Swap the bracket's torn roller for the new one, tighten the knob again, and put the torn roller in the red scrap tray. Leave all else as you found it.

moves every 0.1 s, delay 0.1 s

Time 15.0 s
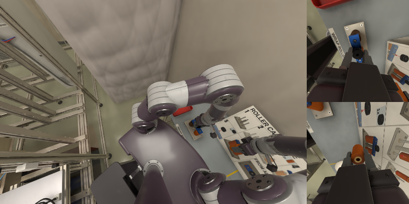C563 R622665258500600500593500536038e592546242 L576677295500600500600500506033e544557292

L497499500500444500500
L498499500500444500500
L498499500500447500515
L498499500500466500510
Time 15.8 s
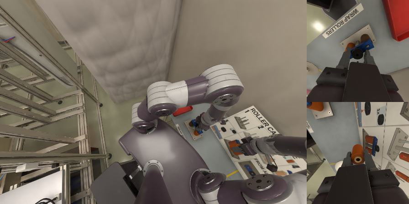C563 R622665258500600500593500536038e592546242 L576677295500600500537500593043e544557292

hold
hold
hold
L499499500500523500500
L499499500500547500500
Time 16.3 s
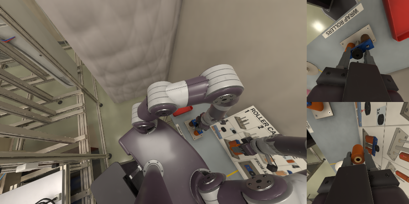C563 R622665258500600500593500536038e592546242 L576677295500600500540500592043e544557292

L498499500500556500500
L498499500500556500500
L499499500500556500500
L499499500500556500500
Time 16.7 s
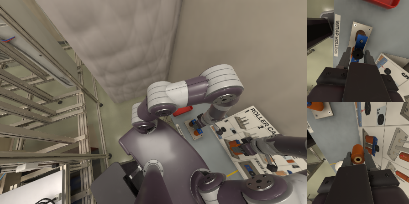C563 R622665258500600500593500536038e592546242 L575677295500600500594500534043e544557292

L499499500499556500500
L499499500499556500500
Re499500500 L498500500500556499500e503498501
L498500500500556499500
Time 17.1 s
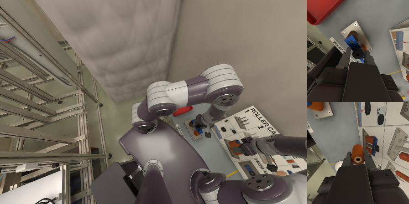C563 R622665258500600500593500536038e592546242 L576677295500600500588500453043e544557292

L498499500500556500500
L499499500500556500500
L499499500500556500500
L499499500500556500500
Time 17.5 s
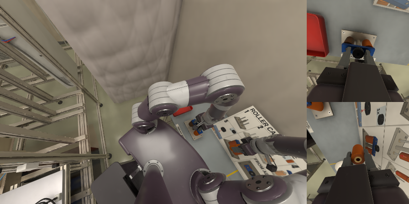C563 R622665258500600500593500536038e592547242 L576677295500600500525500403043e544557292

L498499500500556499500
L498499500500556499500
L498499500501556500500
L499499500501556500500
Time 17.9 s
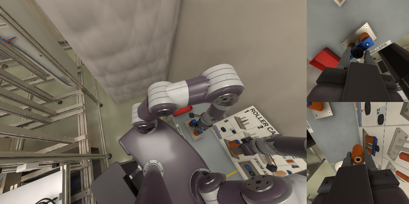C563 R622665258500600500593500536038e592547242 L575677295500600500445500417043e544557292

L499500500500556499500
L499500500500556499500
L498499500500556500500
L498499500500556500500
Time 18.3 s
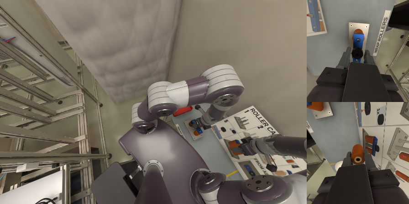C563 R622665258500600500593500536038e592547242 L576677295500600500401500485043e544557292

L499499500500556499500
L499499500500556499500
L499499500500556500500
L499499500500552500500
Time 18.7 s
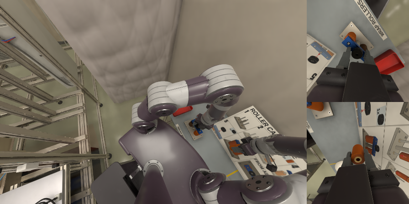C563 R622665258500600500593500536038e592547242 L575677295500600500422500563043e544557292

L499499500500533499500
L499499500500512499500
hold
L498499500500500500477
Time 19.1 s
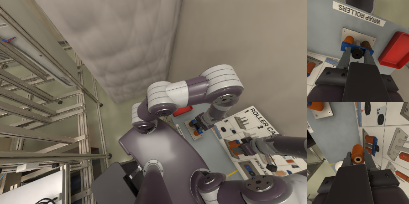C563 R622665258500600500593500536038e592547242 L576677295500600500453500588043e544557292

hold
hold
hold
L498500501500495500500
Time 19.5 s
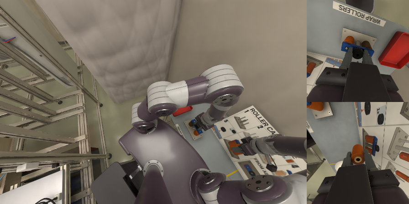C563 R622665258500600500593500536038e592547242 L575677295500600500454500589033e544557292

L498500501500476500500
L498499501500456500500
L498499501500446500500
L498499501500443500500
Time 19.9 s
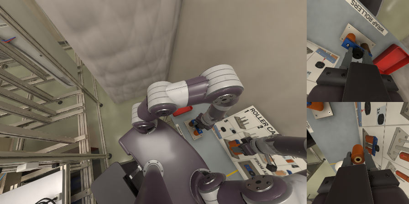C563 R622665258500600500593500536038e592547242 L576677295500600500421500561033e544557293

L498499501500443501500
L497500501500443501500
L497500502500443500500
L497500502499443501500
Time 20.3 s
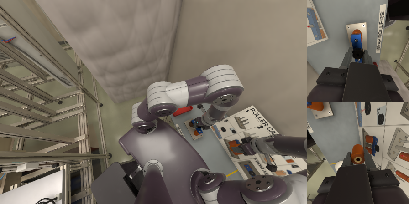C563 R622665258500600500593500536038e592547242 L576677295500600500402500483033e544557292

L497500501499443501500
L497499501500442501500
L497499501500442501500
L497499501500443501500
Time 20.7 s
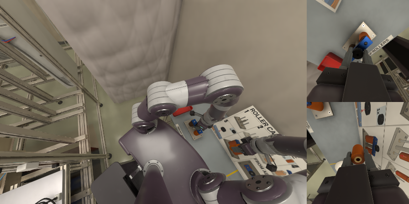C563 R622665258500600500593500536038e592547242 L576677295501600500447500415033e544557292

L497499501499444501500
L497499501499443501500
L496499501499443501500
L497499501499443500500
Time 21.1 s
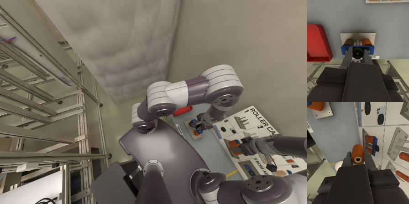C563 R622665258500600500593500536038e592547242 L576677295500600500527500404033e543557292

L497499501499443500500
L497499500499443500500
L497499500499443500500
L497499500499443500500
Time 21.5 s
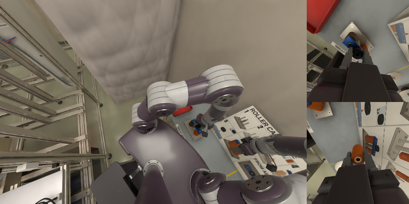C563 R622665258500600500593500536038e592547242 L576677295500600501589500455033e543557292

L497499500499443500500
L497499500499443500500
L497499500500443500500
L497499500500443500500
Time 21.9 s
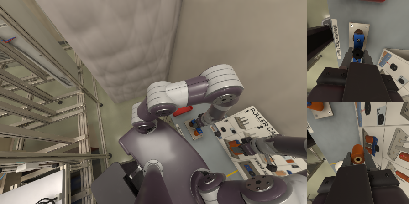C563 R622665258500600500593500536038e592547242 L576677295500600500593500536033e543557292

L498499500500442500500
L498499500500447500514
L498499500500466500510
hold
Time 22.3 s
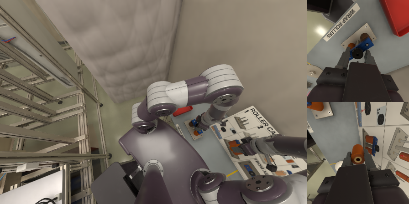C563 R622665258500600500593500536038e592547242 L576677295500600500541500591047e544557292

L499500500500498500500
hold
hold
L498499500
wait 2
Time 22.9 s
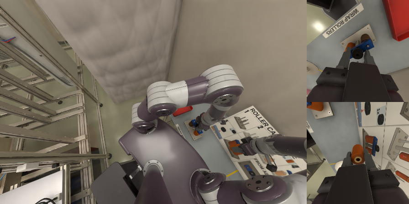C563 R622665258500600500593500536038e592547242 L575677295500600500536500593043e544557292

L499499500500523500500
L499499500500546500500
L499499500500556500500
L498499500500556499500
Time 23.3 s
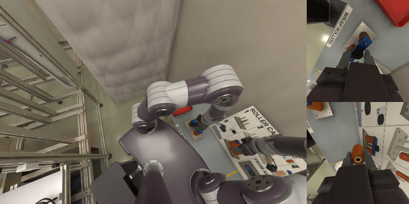C563 R622665258500600500593500536038e592547242 L576677295500600500572500569043e544557292

L498500500500556499500
L498500500500556500500
L499499500500557500500
L499499500500556500500
